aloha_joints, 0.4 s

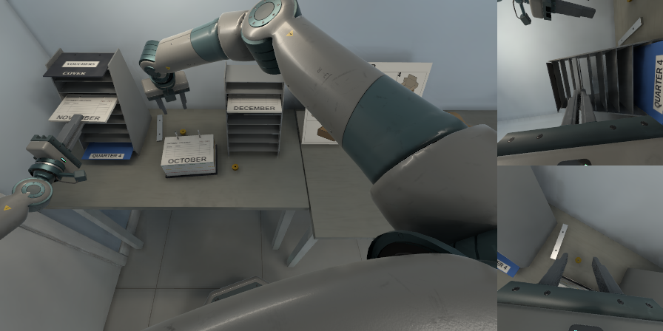R joints 91 -2 -120 55 -91 53 -121, 817 35 142, 37 2 -93, 6 -100 1, 61. L joints 39 55 -64 95 -68 -23 41, 772 317 208, 94 -33 0, 0 0 -100, 6. Torso joints 741. Base. Camera 124 -20 714, 53 -18 -83, -31 -95 0
[0.682, 0.957, -1.119, 1.655, -1.182, -0.403, 0.709, 0.04, 1.595, -0.028, -2.101, 0.956, -1.589, 0.927, -2.116, 0.48, 0.741, 0.000, 0.000, 0.000]

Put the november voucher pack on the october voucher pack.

[0.552, 1.097, -1.126, 1.872, -1.195, -0.535, 0.694, 0.00, 1.592, -0.028, -2.102, 0.953, -1.589, 0.926, -2.118, 0.48, 0.742, 0.000, 0.000, 0.000]
